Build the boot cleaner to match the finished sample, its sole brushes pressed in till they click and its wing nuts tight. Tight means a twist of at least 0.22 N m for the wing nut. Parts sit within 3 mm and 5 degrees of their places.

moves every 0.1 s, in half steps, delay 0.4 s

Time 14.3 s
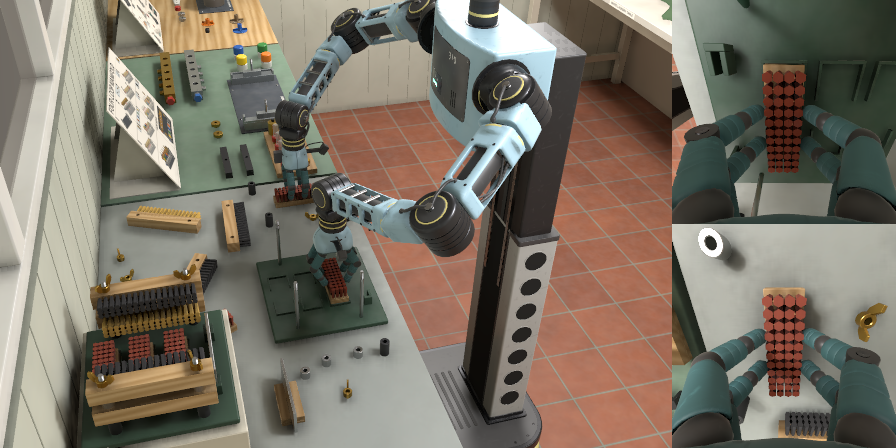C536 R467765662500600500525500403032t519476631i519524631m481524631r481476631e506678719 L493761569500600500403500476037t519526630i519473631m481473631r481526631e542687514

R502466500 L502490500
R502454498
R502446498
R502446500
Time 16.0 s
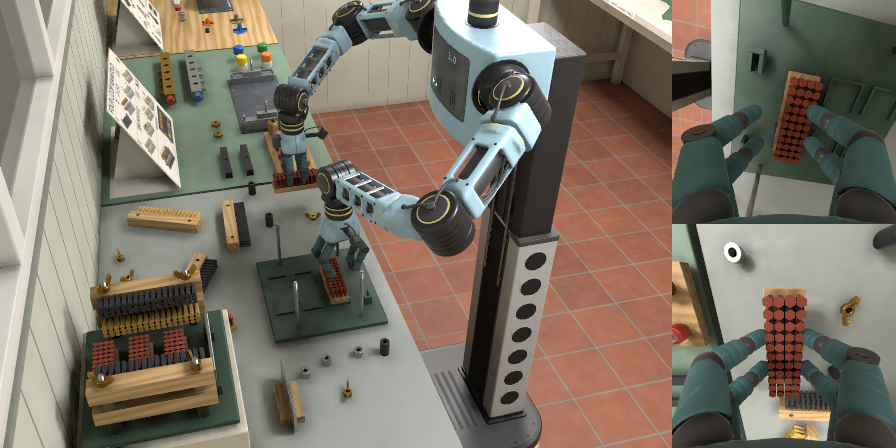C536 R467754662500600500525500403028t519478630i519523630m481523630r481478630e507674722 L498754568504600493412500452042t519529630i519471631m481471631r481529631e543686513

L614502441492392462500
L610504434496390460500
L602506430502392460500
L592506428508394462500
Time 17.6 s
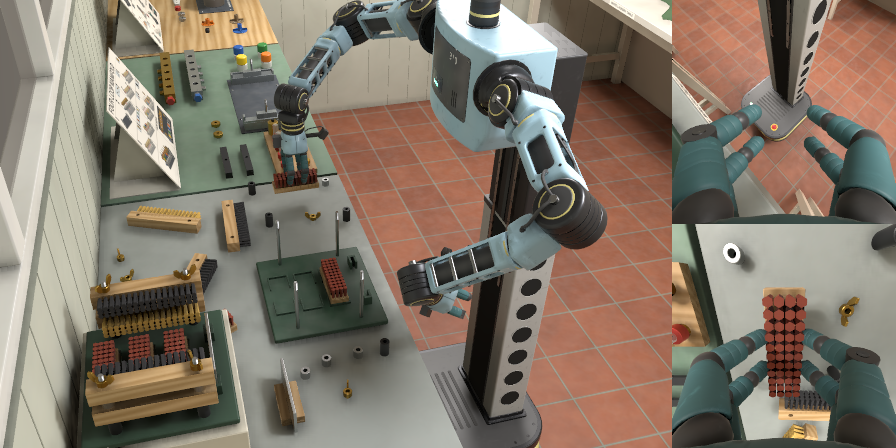C536 R467754661500600500525500403028t519478630i519523630m481523630r481478630e507674722 L552755540536571561586501449042t519529630i519471631m481471631r481529631e589666493

hold
L502498502
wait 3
B503501500
B512503500
B525506500
B537509501
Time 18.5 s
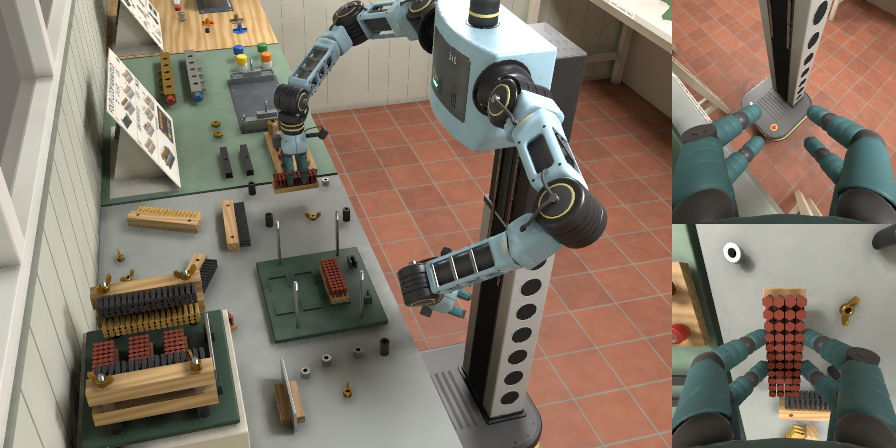C536 R467754661500600500525500403028t519478630i519523630m481523630r481478630e507674722 L552755540536571561586500449042t519529630i519471631m481471631r481529631e589666493

B545511501
Rt500520492m500467483r500532485 B549511501
B548511501
B542510501
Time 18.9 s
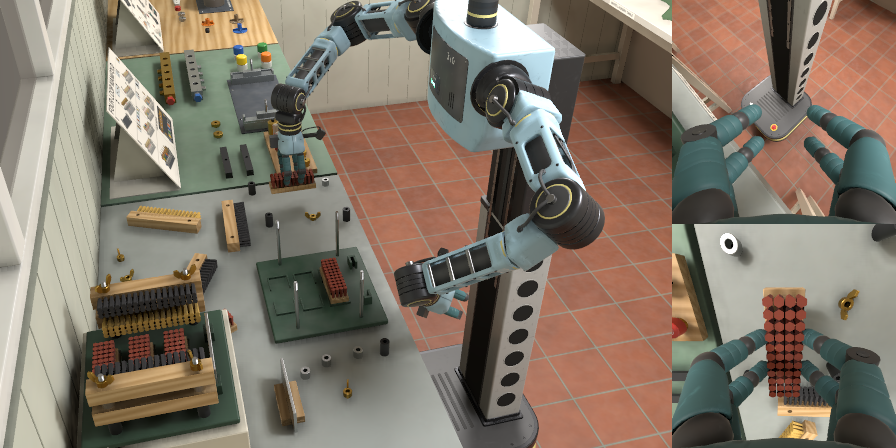C536 R464753660499600500525500403028t519478630i519523630m481523630r481478630e502674719 L548754538535571561586501449042t519529630i519471631m481471631r481529631e584666490

B533508500
B522505500
hold
hold
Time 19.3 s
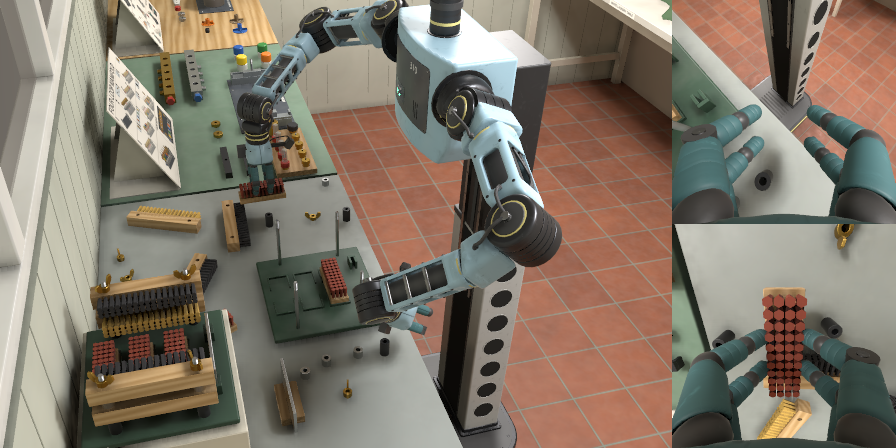C536 R443754649500600500525500403028t519478630i519523630m481523630r481478630e484674710 L528755527536570561586500450042t519529630i519471631m481471631r481529631e567666481

hold
hold
hold
hold
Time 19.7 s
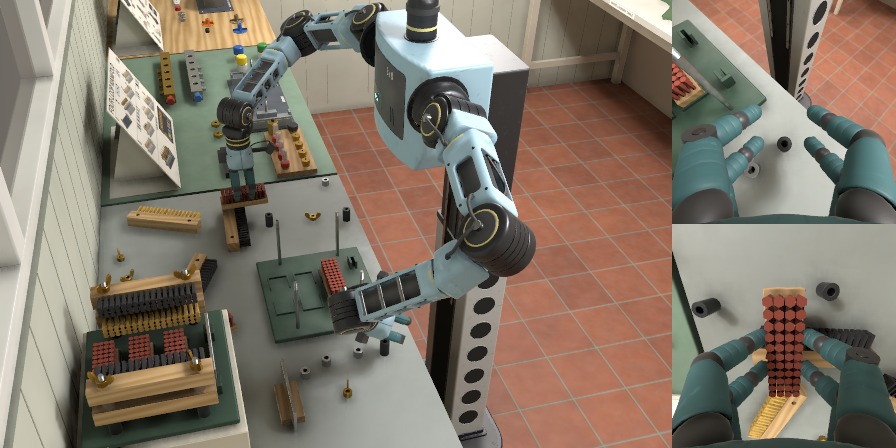C536 R434754644500600500525500403028t519478630i519523630m481523630r481478630e475674705 L520755522536570561586500450042t519529630i519471631m481471631r481529631e558666476

hold
hold
hold
hold
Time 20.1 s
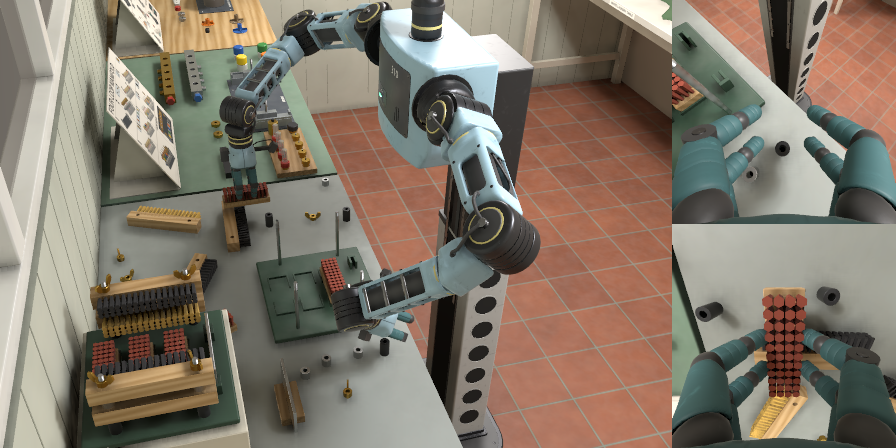C536 R435754645500600500525500403028t519478630i519523630m481523630r481478630e475674705 L521754523535571561586500450042t519529630i519471631m481471631r481529631e558666476

hold
hold
R508476492500496500500
R520450480500488500500
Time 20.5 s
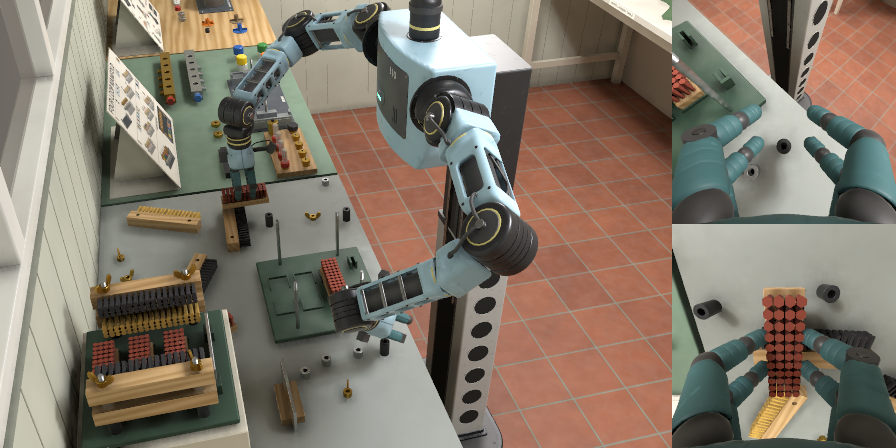C536 R435754644500600500525500403028t519478630i519523630m481523630r481478630e475674705 L520755523535571561586500450042t519529630i519471631m481471631r481529631e558666476

R536422456500468500500
R550406432500448500500
R560402410500432500500
R568406394500424500500
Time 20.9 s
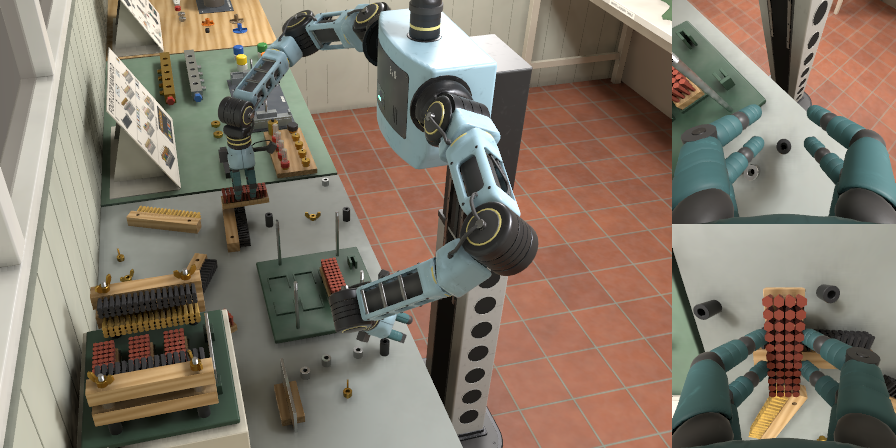C536 R435753644500600500526500403028t519478630i519523630m481523630r481478630e475674705 L520755523535571561586500450042t519529630i519471631m481471631r481529631e558666476

R571418384500422498500
R573428376500422498500e434504410
R575442370500422498500e432506390
R575454364500424500500e437506374
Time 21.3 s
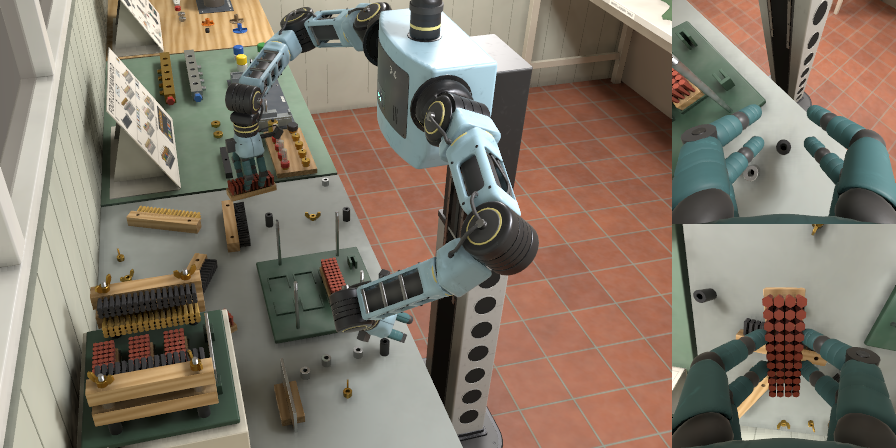C536 R442739634499600500549500413028t519478630i519523630m481522630r481478630e473672704 L521754523535571561586500450042t519529630i519471631m481471631r481529631e558666476

R575470360500424500500e447510360
R573484358498426500500e459506350
R571506358498428498500e475510348
R569526362498430500500e493516352
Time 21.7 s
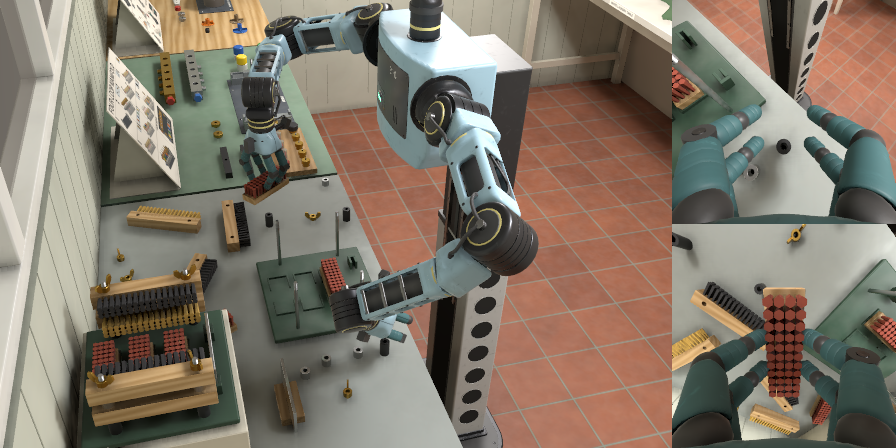C536 R454727614500600500582500443028t519478630i519523630m481522630r481478630e463672690 L520755523535571561586500450042t519529630i519471631m481471631r481529631e558666476

R563556370498436500500e509524362
R555580384498442500500
R540598412498458500500
R528602440496472500500
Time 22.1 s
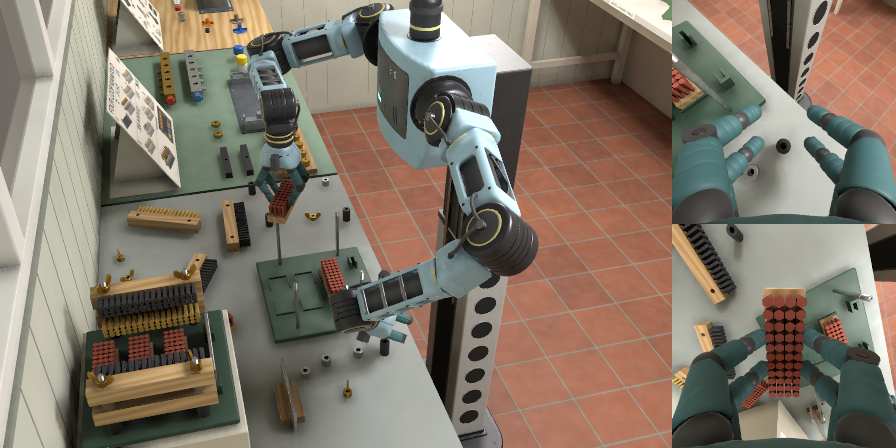C536 R466723590500600501599500483028t519478630i519523630m481522630r481478630e455674665 L520755523535571561586500450042t519529630i519471631m481471631r481529631e558666476

R516592468
R508574488
R502546498
hold
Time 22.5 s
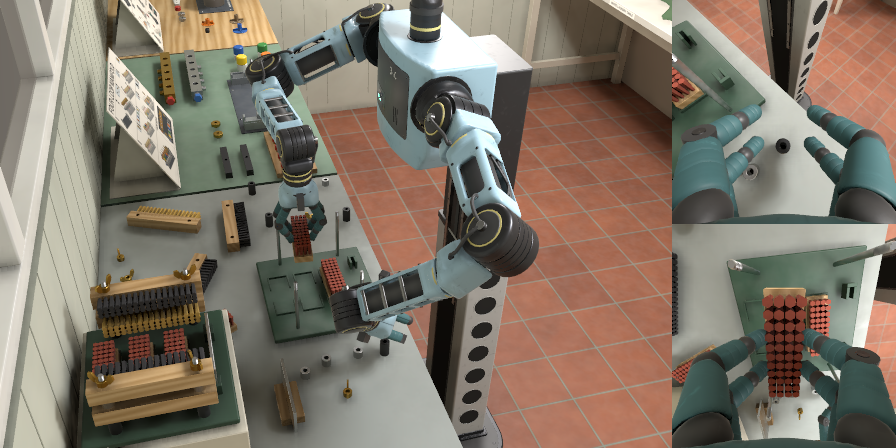C536 R476735569500600502598499518028t519478630i519523630m481522630r481478630e457678643 L520755523535571561586500450042t519529630i519471631m481471631r481529631e558666476

hold
hold
R502500504
hold
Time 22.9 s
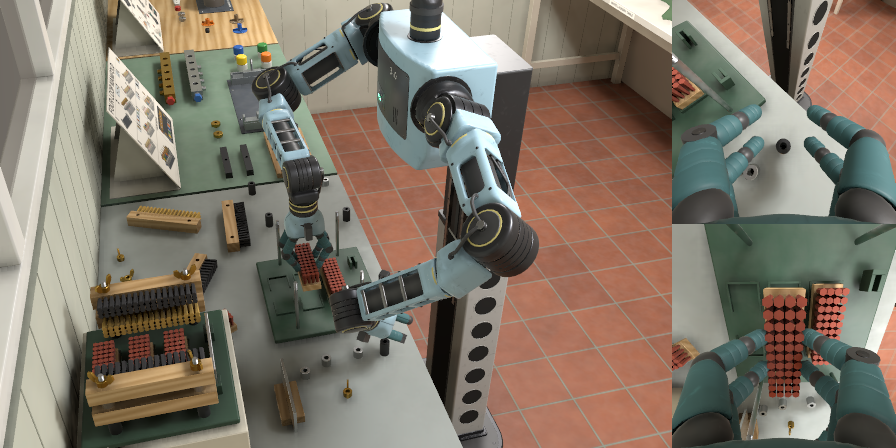C536 R478748565501600501597499524028t519478630i519523630m481522630r481478630e461683639 L520755523535571561586500450042t519529630i519471631m481471631r481529631e558666476

R502506506 L502508502t500498501i500503500m500503500r500497500
R504516506500498500500 L500524502500502500500t500491499i500515497m500515497r500485497
R504532508 L500540502t500497500i500505500m500505500r500495500
R504550506 L500548502t500488497i500517495m500517495r500483495
R502554504500498500500 L500542502498502500500t500502501i500495502m500495502r500504502
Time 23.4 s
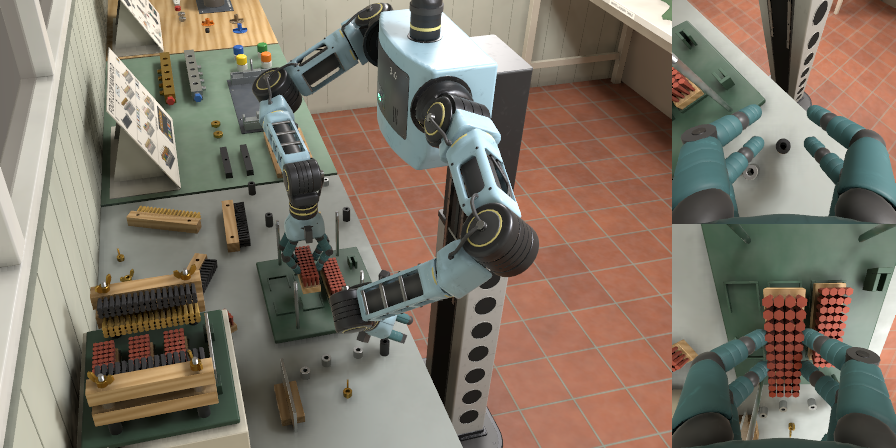C536 R478749565500600500597500524028t519478630i519523630m481522630r481478630e461684639 L520755523535571561586500450042t519529630i519471631m481471631r481529631e558666476

R500546502 L500532504r500506502
R500532502 L502518504r500510503
R502524504 L502510502r500505501
R502518504 Li500498500m500498500r500502500
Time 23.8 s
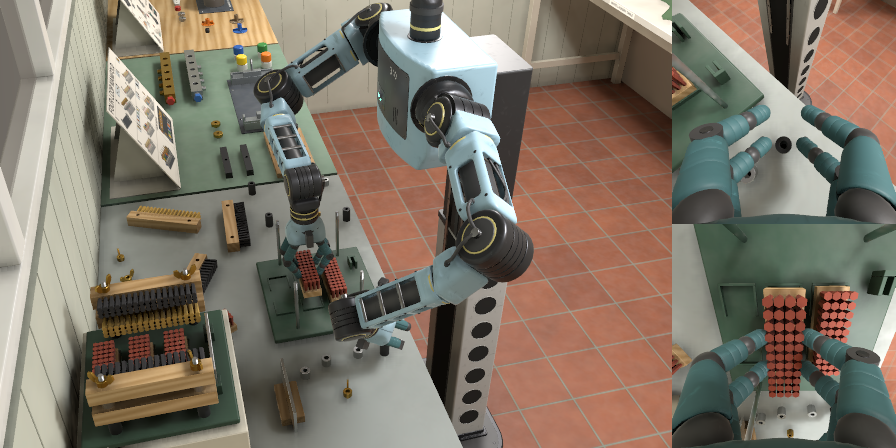C536 R478754565501600500597499524028t519478630i519523630m481522630r481478630e462686639 L520760523536570561586500449025t519522630i519481629m481481629r481519629e556671477

hold
R502508504
hold
R502504504
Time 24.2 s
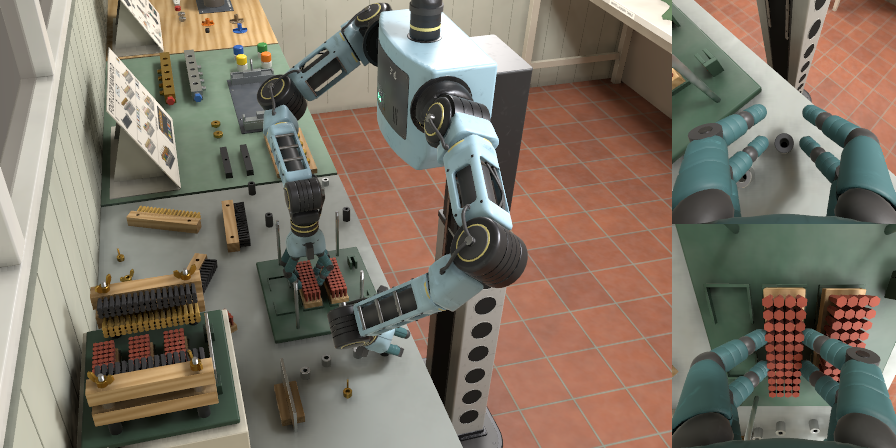C536 R478761565501600500597499525028t519478630i519523630m481522630r481478630e464688638 L520765523537571561586500448034t519525631i519475631m481475631r481525631e555674478

R502500504
R502498504
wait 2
R502498504
hold
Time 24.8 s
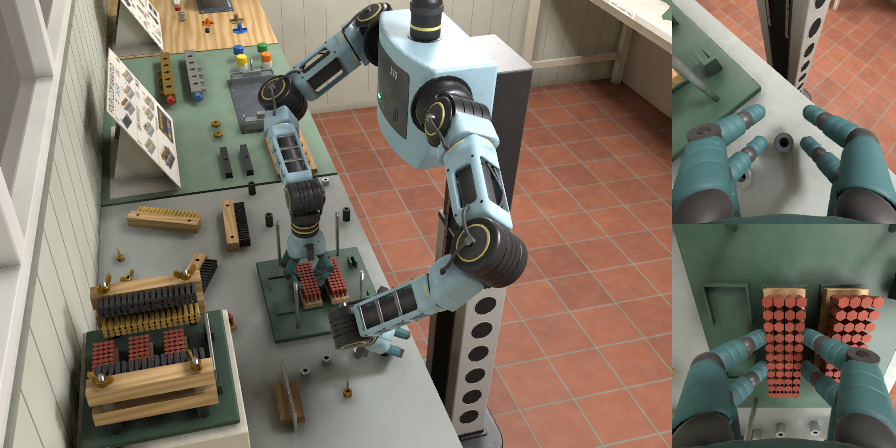C536 R478762565500600500597500525028t519478630i519523630m481522630r481478630e464688639 L520765523536571561586500448035t519525631i519474631m481474631r481526631e555674478

L502498504
hold
L500498504
L500498504
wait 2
R502500502t500515495i500474489m500474489r500525490 Lt500494500i500506500m500506500r500494500
R502502502t500505499i500491498m500491498r500509498 Lt500497499i500504499m500504499r500496499
Rt500499500i500501500m500501500r500499500 Lt500490497i500516495m500516495r500485495
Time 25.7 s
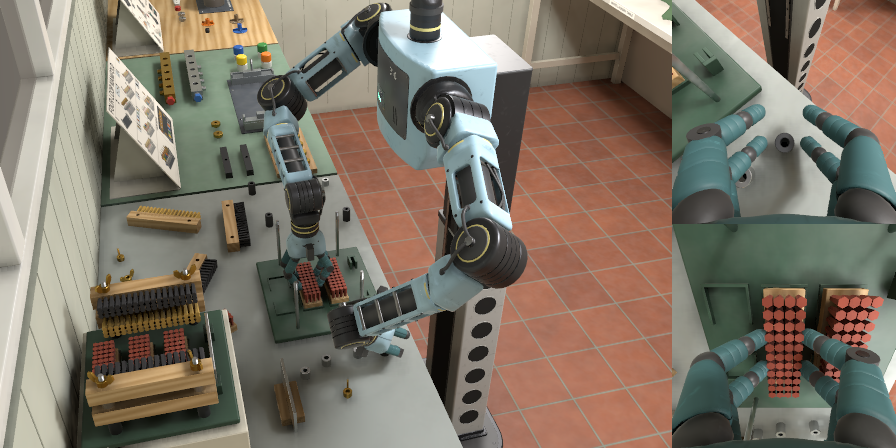C536 R478762565500600500597500525028t519478630i519523630m481522630r481478630e464688639 L520765523536571561586500448035t519525631i519474631m481474631r481526631e555674478

R500500504t500497500i500503500m500503500r500497500 Lt500495500i500505500m500505500r500495500
R500494504t500496500i500504500m500504500r500496500 Lt500497501
R500488502 Lt500499502i500500502m500496502r500505502
R502482502 L502498502t500496499i500506498m500507498r500494498
R502480502t500498500i500502500m500502500r500498500 Lt500487495i500520492m500521492r500480492
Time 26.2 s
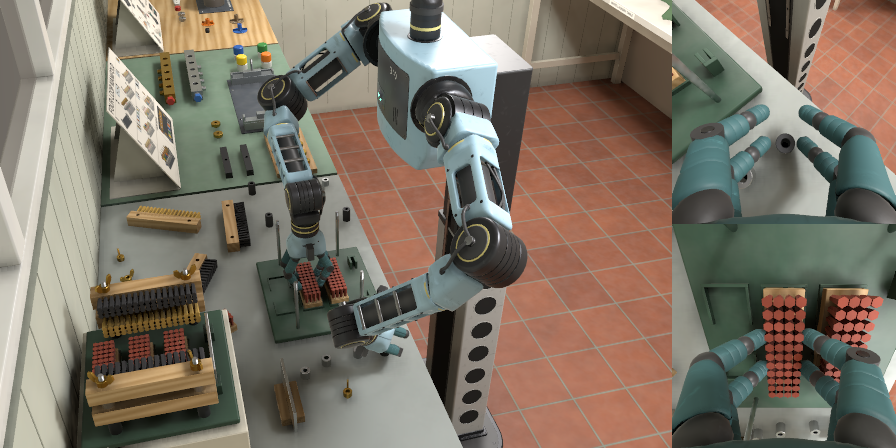C536 R478762565500600500597500525031t519477630i519524631m481523631r481476631e464688639 L520765523536571561586500448023t519520630i519481630m481481630r481519630e555674478

R502482502m500502500 Lt500499500i500500501m500502500r500497500
R502484502 L502498502t500498500i500503500m500506498r500494498
R502490502t500499501 L502492502t500505503i500491504m500500501r500499501
L502484502r500498501
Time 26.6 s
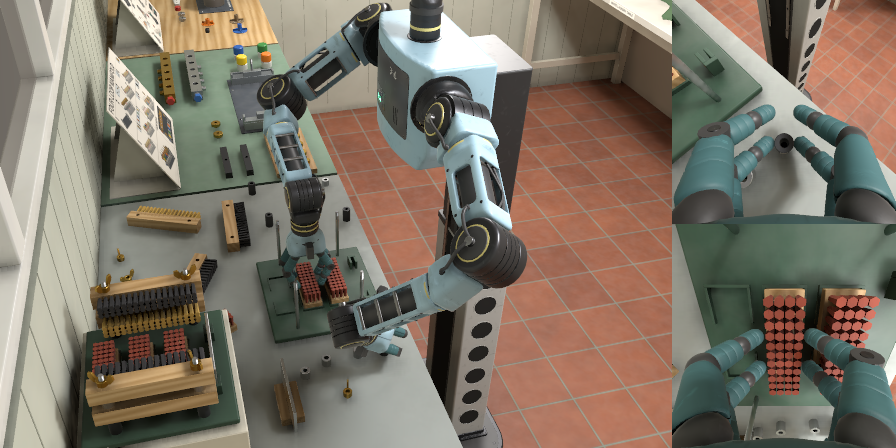C536 R478760565500600500597500525038t519473630i519527631m481527631r481473631e463688639 L520765523536571561586500448014t519516631i519485630m481483631r481518631e555674478

Ri500501500r500499500 L502468502t500503501
L502454502r500497500
Rm500501501 L500446502m500502500
L502446502m500503499
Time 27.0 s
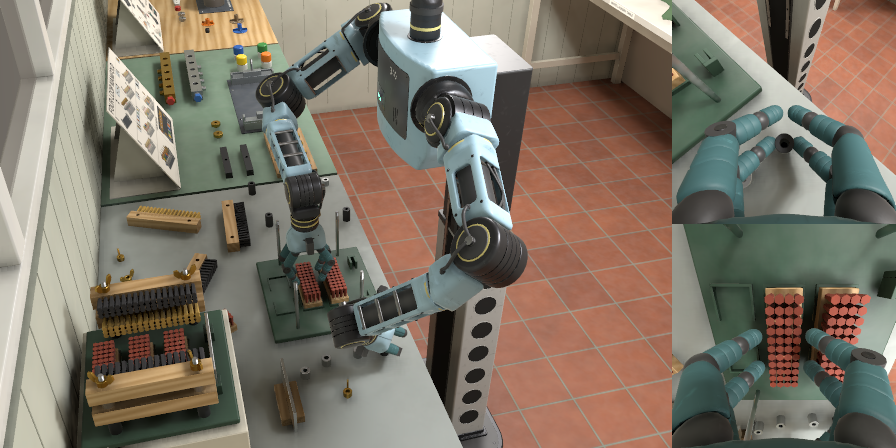C536 R478758565500600500597500525041t519471630i519529631m481528631r481471631e463687639 L520764523536571561586500448005t519512630i519491629m481485631r481516631e555674478

L502460504r500497499
hold
Lm500504499
hold
